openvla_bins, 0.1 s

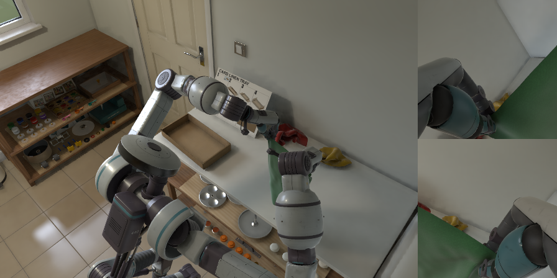R 366 119 1301, 12 55 83, 74 -60 29, 0, tips 19 47 154, 31 61 154, 6 61 154. L 256 -14 1443, 23 60 77, -92 39 -3, 0, tips 21 -53 154, 31 -66 156, 5 -61 155. Base. Camera 2293, -6 -71 -71

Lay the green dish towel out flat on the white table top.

135 133 123 125 126 121 0 128 128 128 128 128 128 128 128 128 130 135 121 128 126 124 0 128 128 128 128 128 128 128 128 128 128 128 128
